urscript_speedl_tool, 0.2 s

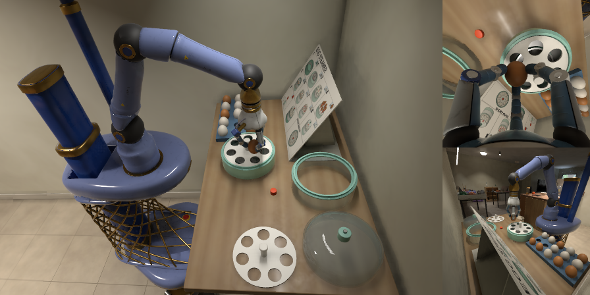R 25 640 706, -1 100 0, -39 0 92, 37, tips 0 -26 146, 23 13 146, -23 13 147. Base. Camera 780, -9 67 74, 99 13 0

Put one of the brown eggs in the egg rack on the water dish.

speedl(in_tool([0.001, 0.000, 0.082, 0.00, 0.00, 0.00]), a=5)
rq_move(216)
set_thumb([0.000, 0.000, 0.000])
set_index([0.000, 0.000, 0.000])
set_middle([0.000, 0.000, 0.000])
set_base([0.000, 0.000, 0.00])
